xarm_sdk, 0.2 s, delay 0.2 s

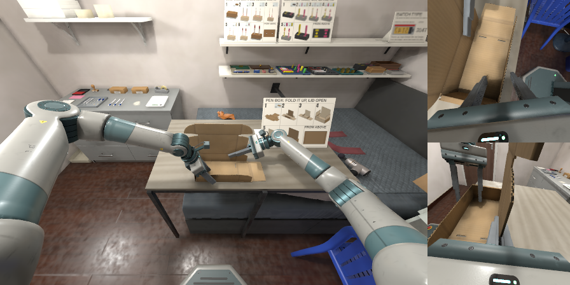R 664 -93 57, 0 88 -47, 100 0 -1, 3. L 542 18 40, 9 -43 -90, -94 -34 7, 67. Base. Head 0 43. Camera 138 0 642, 73 0 -68, 0 -100 0
right.set_servo_cartesian([664.1, -93.1, 57.3, -179.4, -61.9, 89.4])
right.set_gripper_position(18)
left.set_servo_cartesian([542.3, 17.7, 39.9, 175.5, -25.8, -68.3])
left.set_gripper_position(447)
base.move(0.0, 0.0, 0.0)
head.move(0.1, 42.9)

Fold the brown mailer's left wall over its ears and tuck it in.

right.set_servo_cartesian([663.2, -94.6, 52.0, -179.3, -61.8, 89.5])
right.set_gripper_position(3)
left.set_servo_cartesian([532.7, 16.8, 42.0, 178.3, -40.7, -84.7])
left.set_gripper_position(159)
head.move(0.0, 43.0)
